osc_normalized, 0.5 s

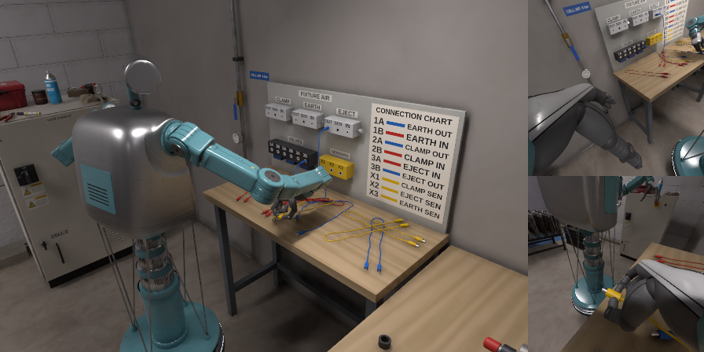R 294 -438 52, -57 2 -82, 4 100 -1, 3, tips 18 34 106, 18 59 108, 6 45 62. L 307 350 230, -17 -38 -91, -91 42 0, 96, tips 15 12 123, 21 -106 124, 4 -106 125. Base. Camera -716 -1128 790, 73 55 -41, 58 -81 -6

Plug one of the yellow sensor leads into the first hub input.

[-0.249, -0.212, 0.152, 0.004, 0.017, -0.144, 1.00, 0.000, 0.000, 0.000, 0.000, 0.000, 0.000, 0.000, 0.000, 0.000, 0.000, 0.000, 0.000, 0.000, 0.000, 0.000, -1.00, 0.000, 0.000, 0.000, 0.000, 0.000, 0.000, 0.000, 0.000, 0.000, 0.000, 0.000, 0.000]
